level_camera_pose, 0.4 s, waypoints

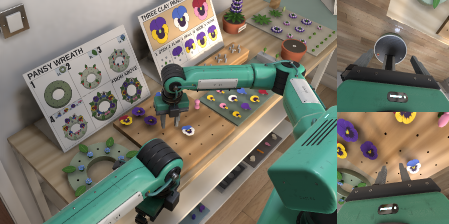R 45 944 853, -1 100 -1, 97 1 23, 36. L 9 787 420, 1 100 -1, 53 0 85, 110. Base. Camera 1019, 3 72 69, 100 -4 0
R511736463499600499597501523036 L502697355501600499553500585110 B500500500

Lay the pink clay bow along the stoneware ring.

R538738496500600500600500491036
